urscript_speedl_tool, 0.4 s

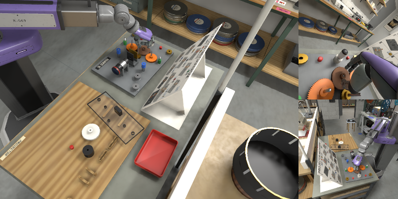R 23 782 864, 0 100 0, 98 0 18, 30, tips 15 25 122, 23 70 123, 6 70 123, -9 32 78, -18 32 70. Base. Camera 842, 5 83 56, 100 -6 0

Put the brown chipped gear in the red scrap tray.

speedl(in_tool([0.002, 0.000, 0.029, 0.00, 0.00, 0.00]), a=5)
rq_move(183)
set_thumb([0.000, 0.010, 0.000])
set_index([0.000, -0.003, 0.000])
set_middle([0.000, -0.008, 0.000])
set_ring([0.000, 0.000, 0.000])
set_little([0.000, 0.000, 0.000])
set_base([0.000, 0.000, 0.000])
